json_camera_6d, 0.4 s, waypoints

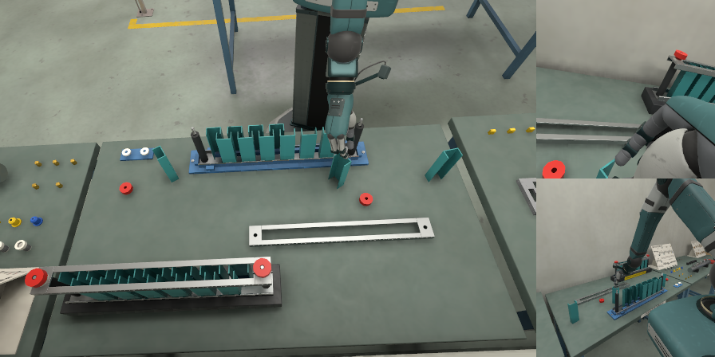R 193 -71 754, 36 62 69, -50 76 -42, 7, tips 15 31 124, 16 62 126, 7 43 74. Base. Camera 773, -4 -50 -86
{"arm": {"position": [0.193, -0.071, 0.754], "rotation": [0.788, 0.192, -0.585, -0.497, 0.759, -0.421], "gripper": 0.007, "thumb": [0.015, 0.031, 0.124], "index": [0.016, 0.062, 0.126], "middle": [0.007, 0.043, 0.074]}, "base": [0.000, 0.000, 0.000]}

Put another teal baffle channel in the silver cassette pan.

{"arm": {"position": [0.195, -0.055, 0.782], "rotation": [0.794, 0.191, -0.576, -0.490, 0.762, -0.423], "gripper": 0.007, "thumb": [0.015, 0.031, 0.124], "index": [0.016, 0.062, 0.126], "middle": [0.007, 0.043, 0.074]}, "base": [0.000, 0.000, 0.000]}
